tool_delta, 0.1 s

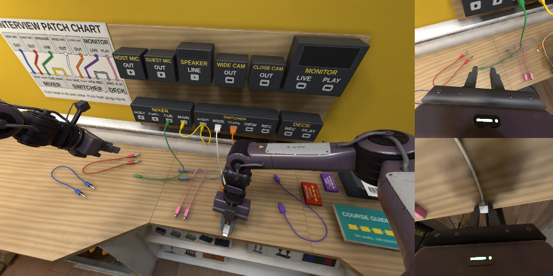R 67 641 223, -12 91 -39, 95 0 -30, 19. L -313 433 399, 31 82 48, 85 0 -53, 28. Base. Head -2 44. Camera 659, 0 70 72, 100 0 0

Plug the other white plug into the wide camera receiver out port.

R483495485503500505481 L500500500 B500500500
